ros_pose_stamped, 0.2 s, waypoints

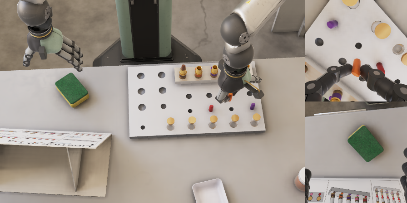R 451 -250 1076, 0 0 -100, 0 100 0, 126, tips 0 -75 145, 23 74 147, 0 74 147, -23 74 147. L 527 250 986, -3 4 -100, 64 -77 -5, 8, tips 0 14 144, 23 -93 137, 0 -12 146, -23 -92 138. Base. Camera 1197 31 2255, -46 0 -89, 3 100 -2
right_pose: {position: {x: 0.4505, y: -0.2503, z: 1.0763}, orientation: {x: 0.000, y: -1.000, z: 0.000, w: 0.001}}
right_gripper: {position: 0.1261}
right_thumb: {thumb_x: 0.0000, thumb_y: -0.0753, thumb_z: 0.1451}
right_index: {index_x: 0.0230, index_y: 0.0736, index_z: 0.1467}
right_middle: {middle_x: 0.0000, middle_y: 0.0736, middle_z: 0.1467}
right_ring: {ring_x: -0.0230, ring_y: 0.0736, ring_z: 0.1467}
left_pose: {position: {x: 0.5271, y: 0.2502, z: 0.9857}, orientation: {x: -0.939, y: -0.342, z: 0.009, w: 0.024}}
left_gripper: {position: 0.0082}
left_thumb: {thumb_x: 0.0000, thumb_y: 0.0138, thumb_z: 0.1443}
left_index: {index_x: 0.0230, index_y: -0.0926, index_z: 0.1373}
left_middle: {middle_x: 0.0000, middle_y: -0.0121, middle_z: 0.1462}
left_ring: {ring_x: -0.0230, ring_y: -0.0924, ring_z: 0.1376}
base: {forward: 0.0000, left: 0.0000, turn_left: 0.000}

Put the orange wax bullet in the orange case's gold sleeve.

right_pose: {position: {x: 0.4502, y: -0.2506, z: 1.0764}, orientation: {x: 0.001, y: -1.000, z: 0.000, w: 0.000}}
left_pose: {position: {x: 0.4982, y: 0.2268, z: 1.0090}, orientation: {x: -0.942, y: -0.333, z: 0.009, w: 0.024}}
left_gripper: {position: 0.0000}
left_thumb: {thumb_x: 0.0000, thumb_y: 0.0104, thumb_z: 0.1428}
left_index: {index_x: 0.0230, index_y: -0.0888, index_z: 0.1396}
left_middle: {middle_x: 0.0000, middle_y: -0.0053, middle_z: 0.1439}
left_ring: {ring_x: -0.0230, ring_y: -0.0914, ring_z: 0.1376}
